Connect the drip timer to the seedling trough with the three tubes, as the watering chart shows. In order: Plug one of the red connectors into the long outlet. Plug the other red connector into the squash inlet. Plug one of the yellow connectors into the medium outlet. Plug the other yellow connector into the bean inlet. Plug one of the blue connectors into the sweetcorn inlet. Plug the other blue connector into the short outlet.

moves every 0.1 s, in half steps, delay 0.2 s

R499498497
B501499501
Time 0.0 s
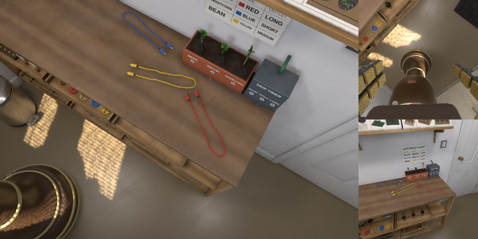C569 R401638285500600499531499405132e303536266

B503497503
B507494505
B511490508
R502498496 B514487511
R500498496 B517484514
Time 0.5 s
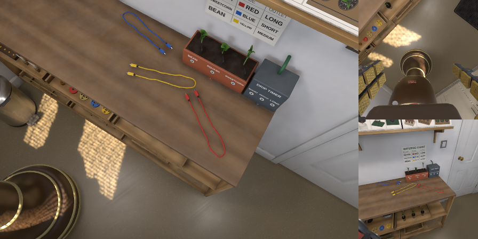C569 R404638286500600499532499405132e307536265

B521481516
B524478519
B527475521
B530472523
B533470525
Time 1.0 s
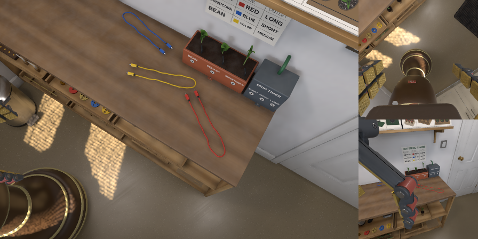C569 R415638287500600499538499407132e317536262

B536468528
B538466530
B540464531
B542463532
B544462533
